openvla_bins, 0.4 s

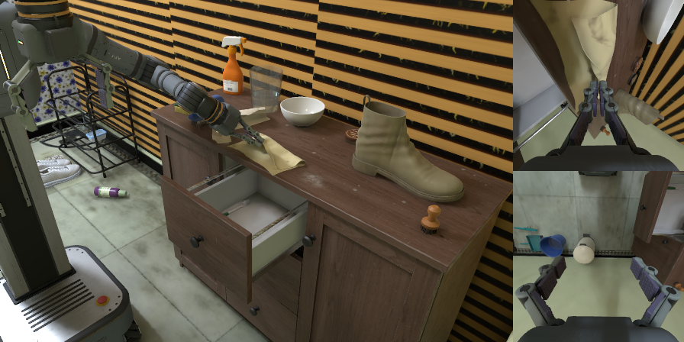R -284 -82 616, -1 85 53, 71 -37 60, 106. L 1 -89 1152, 73 43 53, 52 -86 -1, 2. Camera 813, 0 -85 -53

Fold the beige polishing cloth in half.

128 128 128 128 128 128 255 115 148 129 108 114 150 5
